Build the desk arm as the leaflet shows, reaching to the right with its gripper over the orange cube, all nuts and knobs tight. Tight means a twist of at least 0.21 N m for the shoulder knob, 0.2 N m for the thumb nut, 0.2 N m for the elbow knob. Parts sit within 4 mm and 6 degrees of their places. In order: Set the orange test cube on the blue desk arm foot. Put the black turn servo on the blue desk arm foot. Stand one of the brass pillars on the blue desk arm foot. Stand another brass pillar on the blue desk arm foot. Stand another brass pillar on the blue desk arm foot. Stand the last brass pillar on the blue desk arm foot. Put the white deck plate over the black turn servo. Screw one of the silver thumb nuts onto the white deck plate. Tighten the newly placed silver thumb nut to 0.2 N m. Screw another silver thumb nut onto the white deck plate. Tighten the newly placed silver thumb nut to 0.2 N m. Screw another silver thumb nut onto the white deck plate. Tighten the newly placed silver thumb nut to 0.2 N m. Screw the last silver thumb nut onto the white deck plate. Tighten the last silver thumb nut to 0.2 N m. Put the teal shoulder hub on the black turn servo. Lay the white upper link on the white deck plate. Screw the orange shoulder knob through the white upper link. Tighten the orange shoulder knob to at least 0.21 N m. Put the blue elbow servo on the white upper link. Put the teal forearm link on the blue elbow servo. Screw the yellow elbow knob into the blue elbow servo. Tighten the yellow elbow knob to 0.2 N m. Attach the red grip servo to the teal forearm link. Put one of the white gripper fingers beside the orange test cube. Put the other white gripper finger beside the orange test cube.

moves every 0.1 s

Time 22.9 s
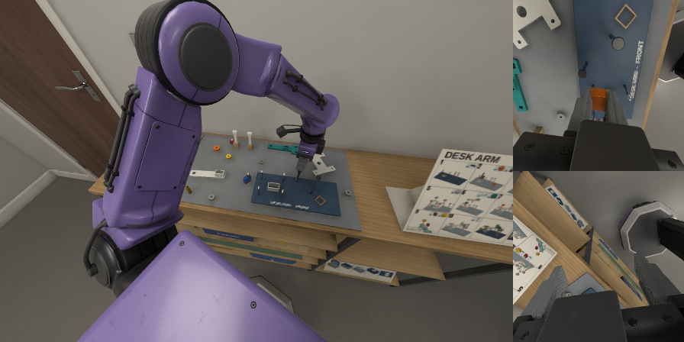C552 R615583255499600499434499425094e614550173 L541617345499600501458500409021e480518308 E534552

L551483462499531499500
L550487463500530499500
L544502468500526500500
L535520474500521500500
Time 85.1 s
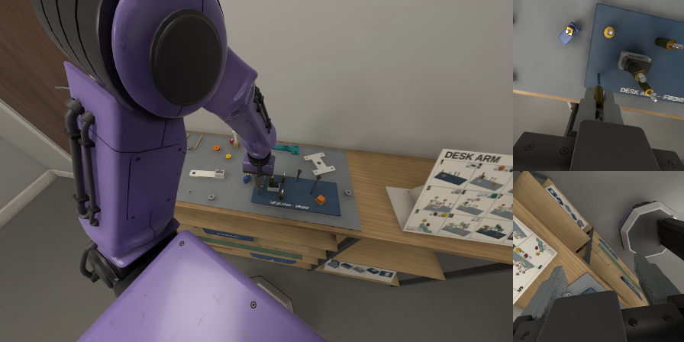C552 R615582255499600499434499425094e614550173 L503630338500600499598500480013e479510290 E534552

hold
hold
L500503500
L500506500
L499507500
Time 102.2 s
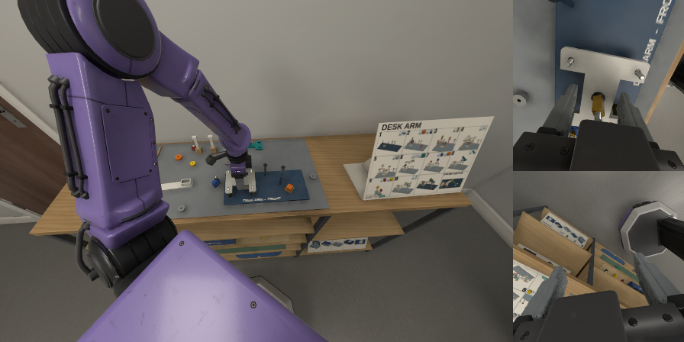C552 R615583255499600499434499425094e614550173 L485639347499600500503500400057e457513310 E534552

L501457501500498500500
L505451501500494500485
L519453503500481500500
L535461506500466500500
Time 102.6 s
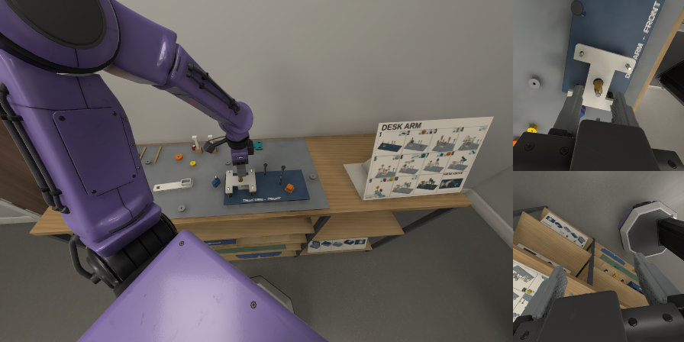C552 R615582255499600499434499425094e615550174 L488621348500600501516501401042e453507301 E534552

L551475509499452500500
L561488510499442500500
L565497511499438500500
L566500511500436500500
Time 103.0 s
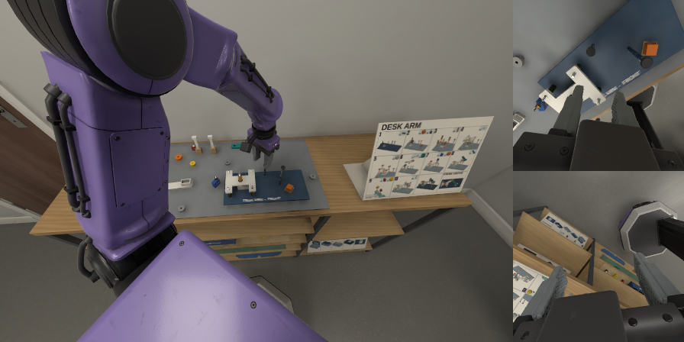C552 R615583255499600499434499425094e614550173 L506617351499600500568501427042e471508295 E534552

L566500511500436499500e552523500
L566500510501436499500e536523510
L566501511500436499500e523523521
L566501512500436499500e518525527
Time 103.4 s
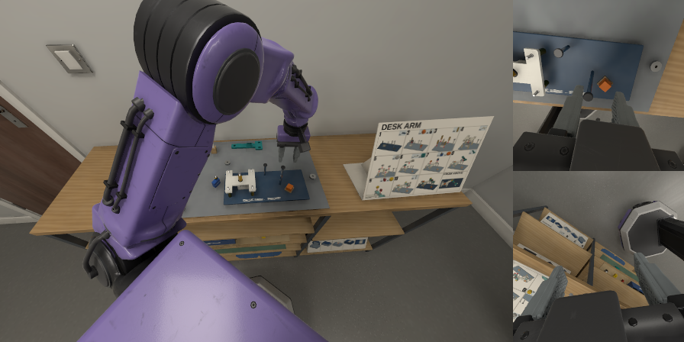C552 R615582255499600499434499425094e614550174 L529616355499600499600501495042e487516297 E534552

L566501513500436499500e520529527
L565501512501436499500e522534526
L561508511501440499500e524539524
L555517510501446499500e523544525
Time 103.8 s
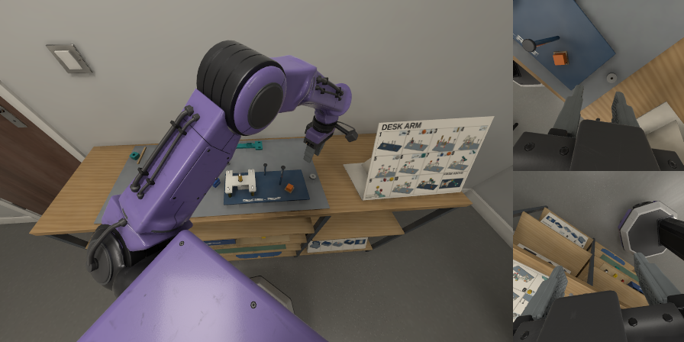C552 R615582255499600499434499425094e614550173 L554618359500600499570501571042e495528306 E534552

L539531508501461499500e520541520
L523542506501476499500
L508549504501489499500
L502549502e506525513
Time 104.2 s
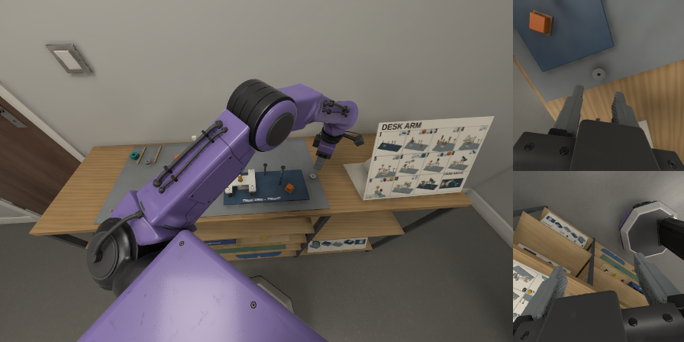C552 R615582255499600499434499425094e614550173 L562629360500600499547501588042e501541311 E534552

L499542501e502520513
L499533501
L499519501
hold
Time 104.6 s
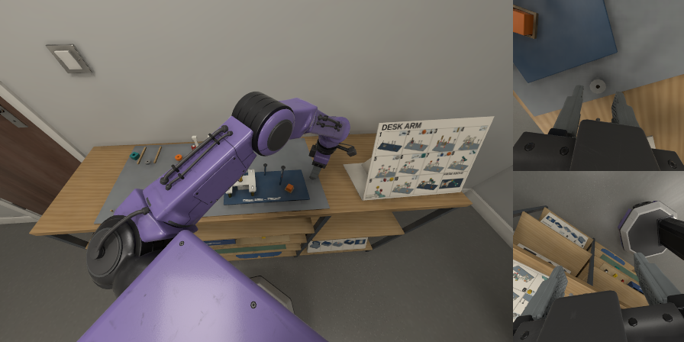C552 R615583255499600499434499425094e614550173 L562642361501600499547500589042e502547315 E534552

L500502500
hold
hold
L499511500
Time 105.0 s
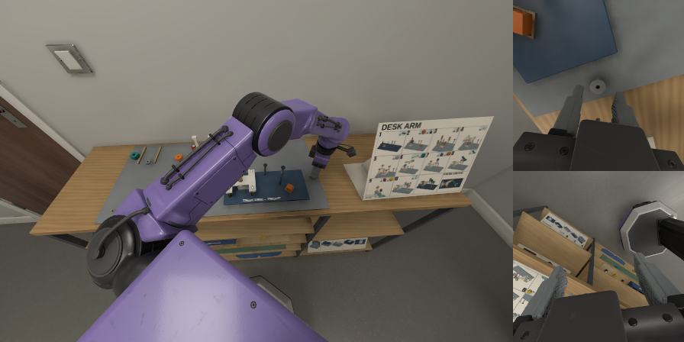C552 R615583255499600499434499425094e614550173 L562643361501600500547500588042e502548315 E534552

L498522499
L498528499
L499524500
L500514500
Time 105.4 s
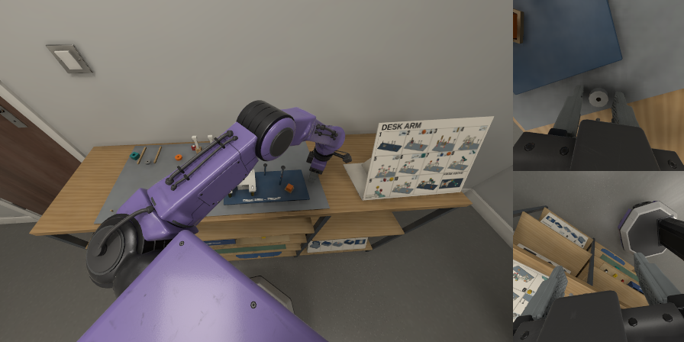C552 R615583255499600499434499425094e614550173 L562651360501600499547500588042e503552316 E534552

L500506500
hold
hold
L500500500500500500460
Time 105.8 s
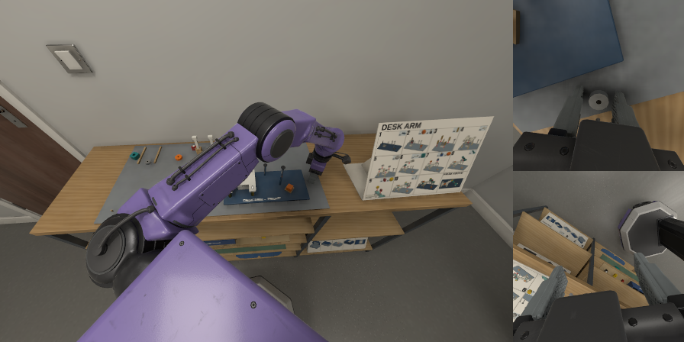C552 R615582255499600499434499425094e614550173 L562652361501600500547500588042e504553316 E534552

hold
hold
hold
L500498500
L500487500
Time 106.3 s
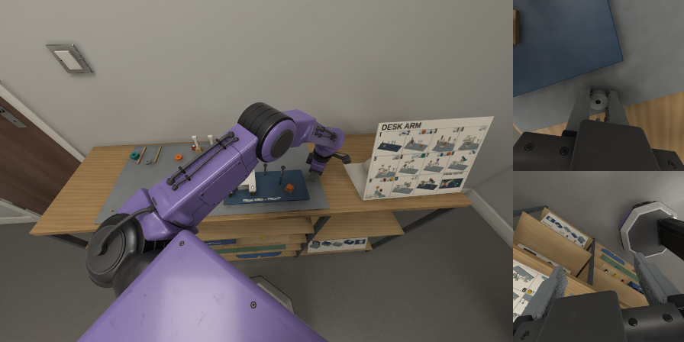C552 R615583255499600499434499425094e614550173 L562652360501600500547500588023e504553316 E534552

L500476500
L500470500
L500473499
L500483499
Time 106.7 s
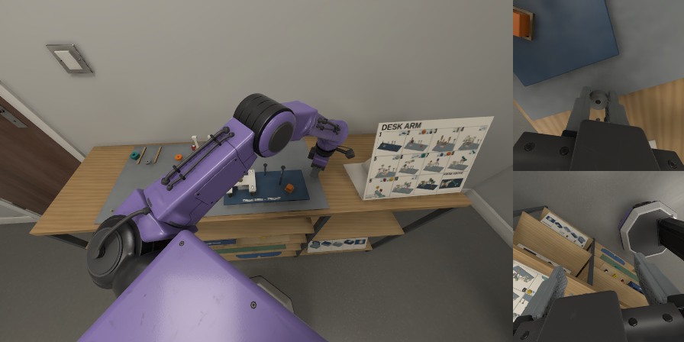C552 R615583255499600499434499425094e614550173 L562645361501600500547500588023e502548315 E534552

L500492500
hold
hold
hold
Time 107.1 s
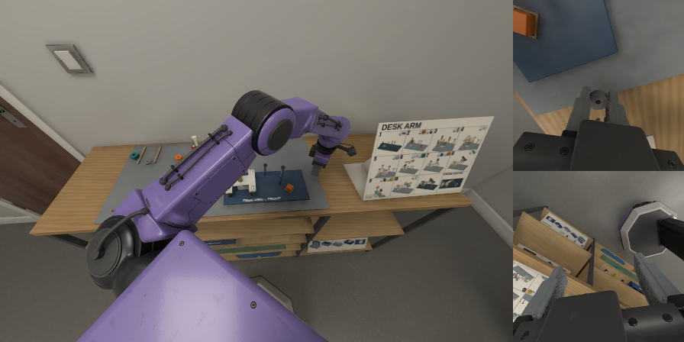C552 R615583255499600499434499425094e614550173 L562642360501600499547500588023e502547314 E534552

L500485500
L499469500
L499452501
L495446500
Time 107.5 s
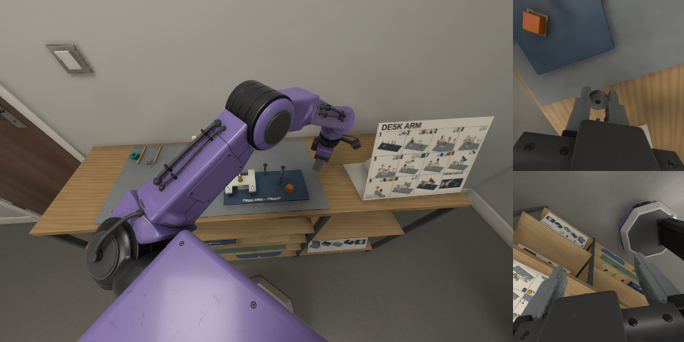C552 R615583255499600499434499425094e614550173 L562633361501600500547500588023e500542313 E534552

L482447499500499501500
L467455498499497501500
L449471497499495501500e465457491
L437486496499494500500
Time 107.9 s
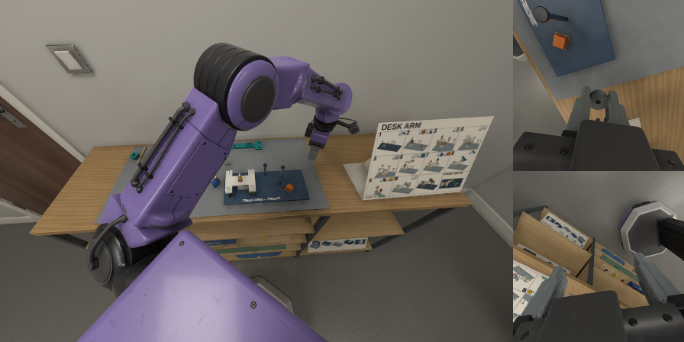C552 R615583255499600499434499425094e614550173 L550617361501600500543500590023e492529310 E534552

L430496496499494500500
L429499496500494501500
L429500497500494501500
L429501497500494501500
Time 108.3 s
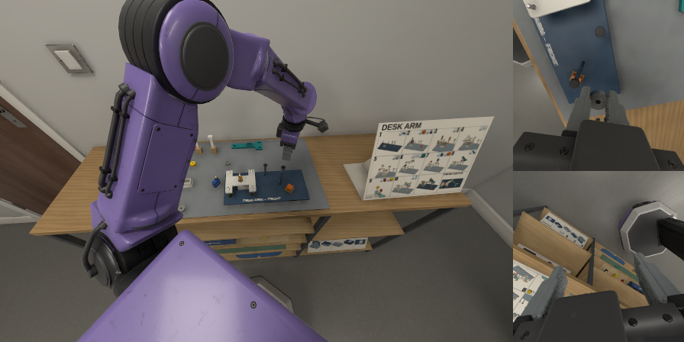C552 R615582255499600499434499425094e614550173 L529616360501600500538499593023e479517306 E534552

L429500497499494501500
L428500497499494501500e459482492
L427500497499494501500e458485491
L427501496500494501500e458487490
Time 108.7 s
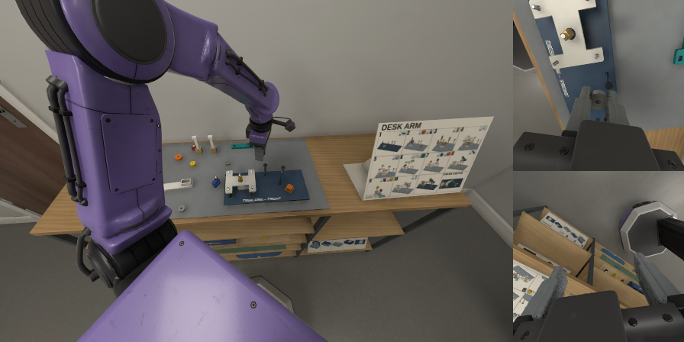C552 R615583255499600499434499425094e614550173 L501616359501600500530500595023e464510303 E534552

L428502496500494501500e462490488
L431504496500494501500
L440516497500495501500
L452528498499496501500
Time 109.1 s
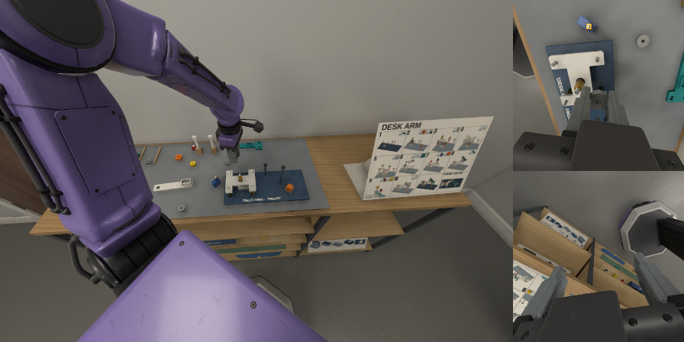C552 R615582255499600499434499425094e614550174 L479618359501600500524500597023e452507300 E534552

L470536499
L485535500
L495527500
L499518500501500500500
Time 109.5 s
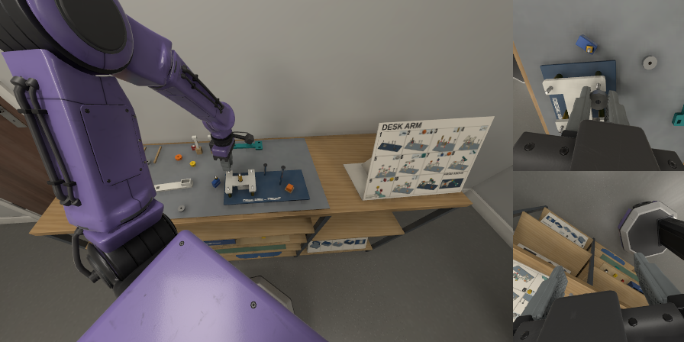C552 R615582255499600499434499425094e614550173 L473630358500600499522501597023e452510306 E534552

L500509500
hold
L499501500
hold
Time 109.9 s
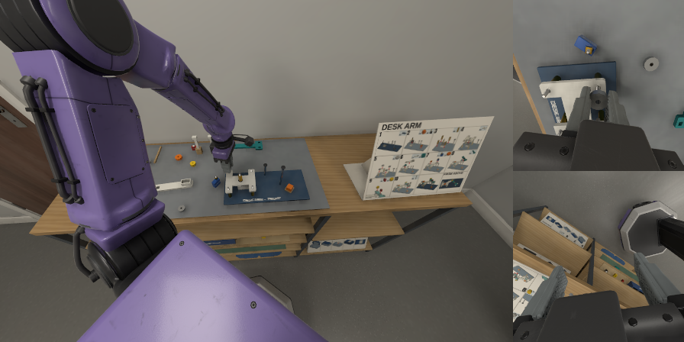C552 R615582255499600499434499425094e614550173 L473631359501600500522500597023e452511308 E534552

hold
L500502499
L501505499
L501509500
L501510500
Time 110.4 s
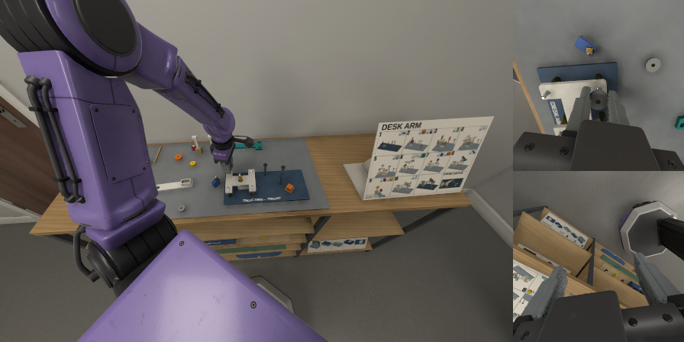C552 R615582255499600499434499425094e614550173 L473633358501600500522500597023e453511309 E534552

L500507500
L500503500
hold
hold
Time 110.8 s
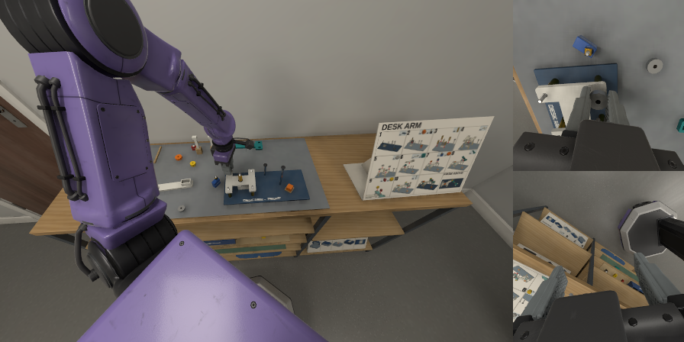C552 R615582255499600499434499425094e614550173 L473635359501600500522500597023e453512310 E534552

L500504500
L500508501500504500500
L500508501500523500500e487506510
L500504501500546500500e474506510
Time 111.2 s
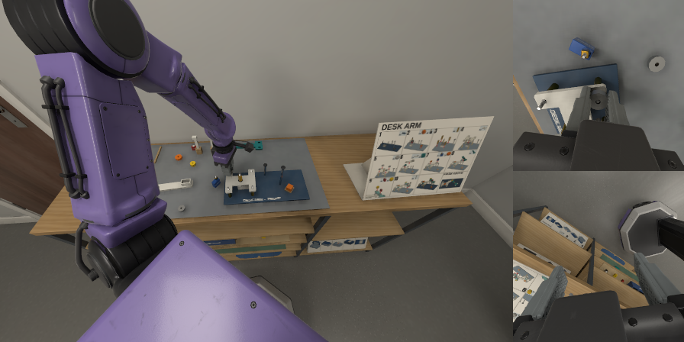C552 R615582255499600499434499425094e614550173 L473637359500600499536500593023e453513312 E534552

L500502501500563500500e465508509
L500501501500569500500
L500501500500570499500
L501501500500570499500e460515509
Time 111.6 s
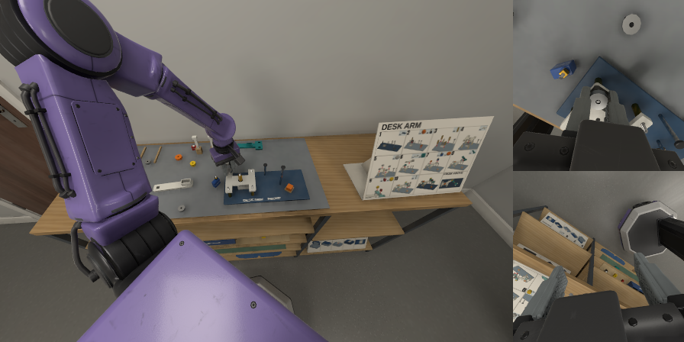C552 R615582255499600499434499425094e614550174 L473637358500600500588500548023e441516315 E534552

L501501500499571500500
L501501500500571500500e458522510
L501501500500571500500
L501501500500570500500
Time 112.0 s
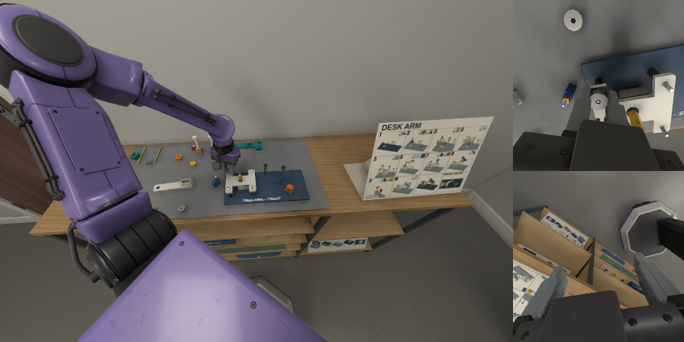C552 R615583255499600499434499425094e614550173 L474637357499600500590501457023e427523318 E534552

L501501500499570500500e463529507
L501501500499571500500
L501500500500571500500e466534506
L501500500500571500500
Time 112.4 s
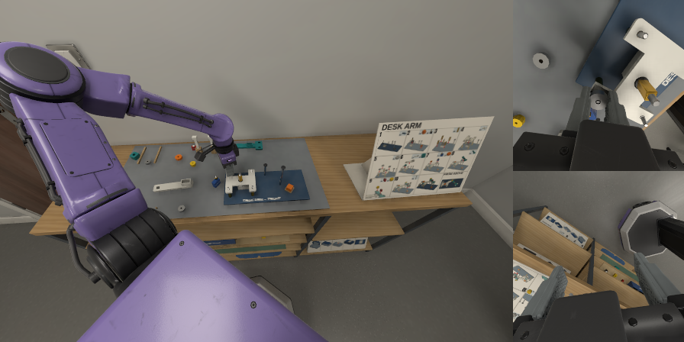C552 R615582255499600499434499425094e614550173 L473637357499600500528500404023e416532320 E534552

L501500500500570499500e473534504
L501501500500570499500
L501501500500571500500e478534503
L501501500500571500500
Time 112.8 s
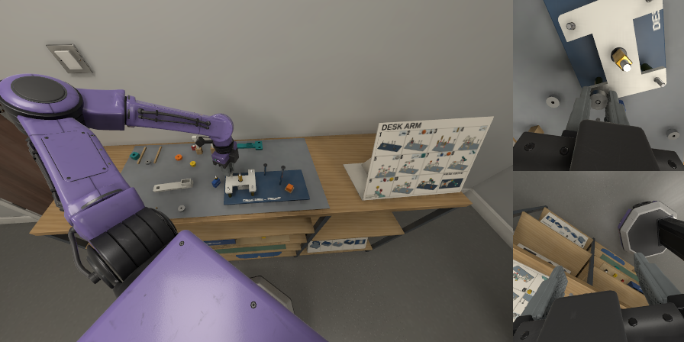C552 R615582255499600499434499425094e614550173 L472637357499600501456500410023e407543322 E534552

L501500500500571500500e483534502
L501500500500571500500
L501500500500571500500e488531501
L501500500500567500500
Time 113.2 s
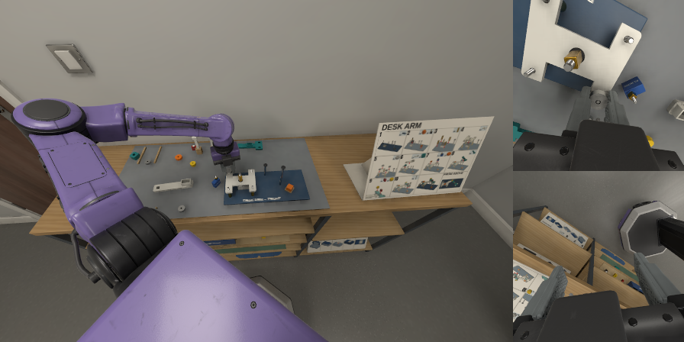C552 R615582255499600499434499425094e614550173 L472637357500600501401500484023e402554322 E534552

L501500500500547500500
hold
hold
hold
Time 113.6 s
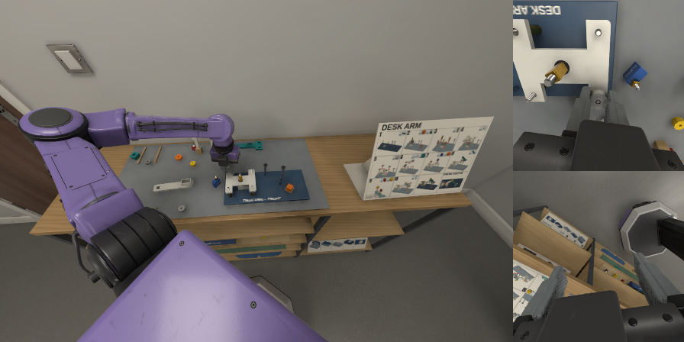C552 R615582255499600499434499425094e614550173 L472637358500600501401500514023e401558322 E534552

hold
L501500500499500500514
L501500500499500500510
L500500500
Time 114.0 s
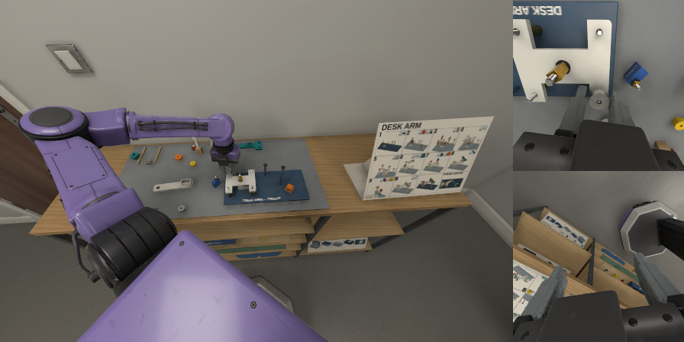C552 R615583255499600499434499425094e614550173 L472637358500600501401500514033e401557322 E534552

hold
L499500500500488500500
L500500500501465500500e502491499
L500500500501444500500
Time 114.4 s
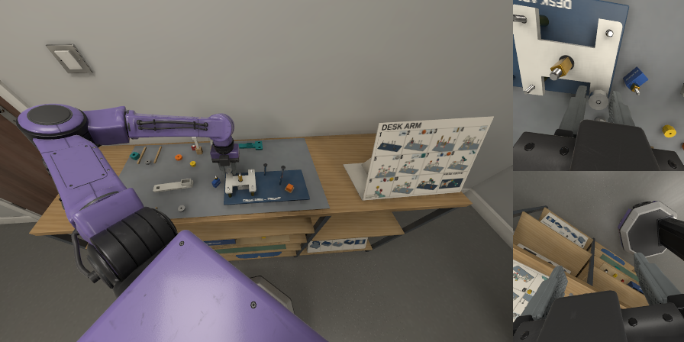C552 R615582255499600499434499425094e614550173 L472637358500600501400500491033e401556322 E534552

L500500500500433500500e508477499
L500500500500431500500
L500499500500430500500e514470499
L500500500500430500500
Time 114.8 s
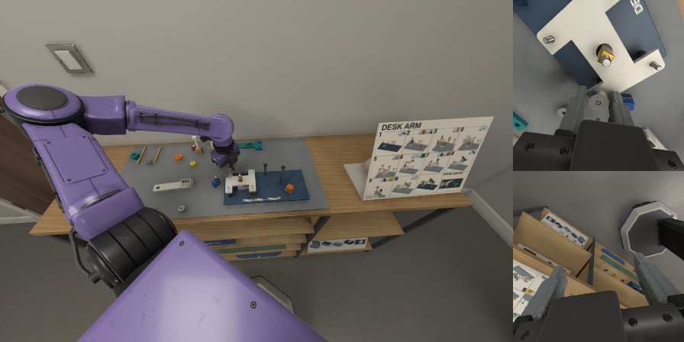C552 R615582255499600499434499425094e614550173 L472637357499600501431500428033e405547322 E534552

L500499500500430500500e518471498
L500500500500430500500
L500500500500430500500e522471497
L500500500500430500500
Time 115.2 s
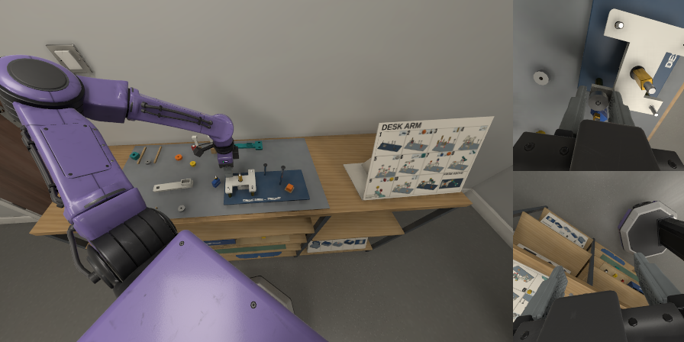C552 R615582255499600499434499425094e614550173 L473637357499600500509500400033e412536321 E534552

L500499500500430500500e526471495
L500499500500430500500
L500499500500430499500e531473494
L500500500500430499500
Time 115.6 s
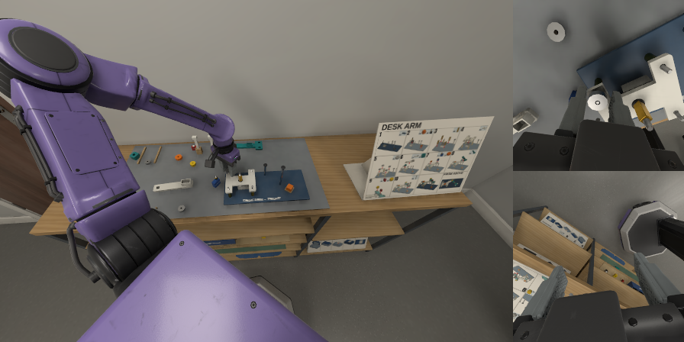C552 R615582255499600499434499425094e614550173 L474637357499600499586500449033e423526319 E534552

L500500500500430500500e535477493
L499500500500430500500
L500500500500430500500
L500500500500430500500e537484492
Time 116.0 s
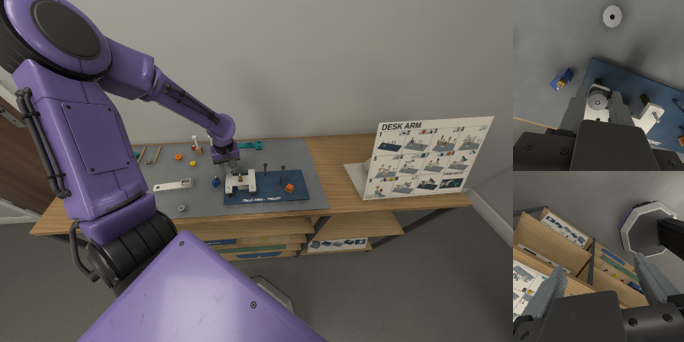C552 R615582255499600499434499425094e614550173 L474637358500600499595500531033e436518316 E534552

L500500500500431500500
L500500500500431500500
L500499500500431500500
L500499500500430500500e534493492
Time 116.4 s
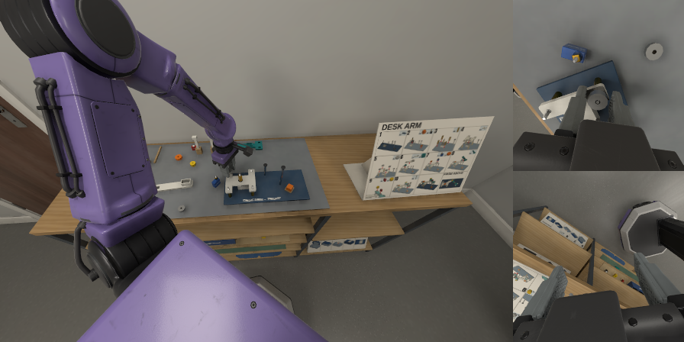C552 R615582255499600499434499425094e614550173 L473637358500600499549501587033e449514313 E534552

L500500500501430500500
L500500500501430500500
L499501500500430500500
L500500500500443499500e524500494
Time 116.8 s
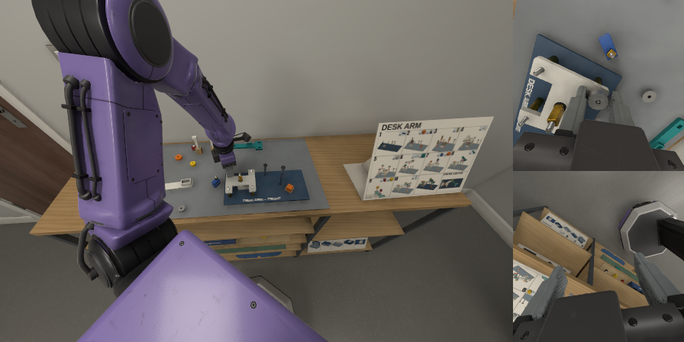C552 R615583255499600499434499425094e614550173 L472637359501600500457500590033e461513310 E534552

L500500500500466500500
L500500500500487500467
hold
hold
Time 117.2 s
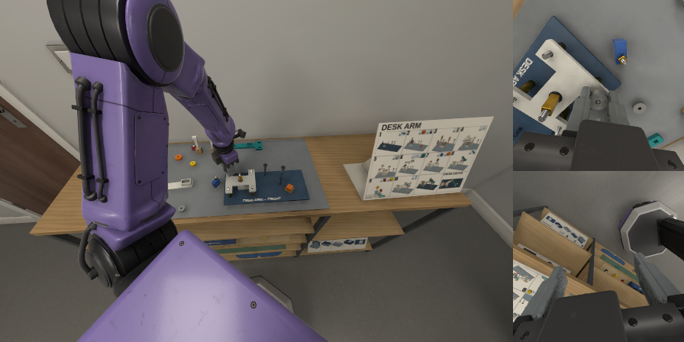C552 R615583255499600499434499425094e614550173 L472637358501600500440500580023e465513309 E534552

hold
L500500500500513500500
L500500500500535500500
L500499500500556500500e471500506
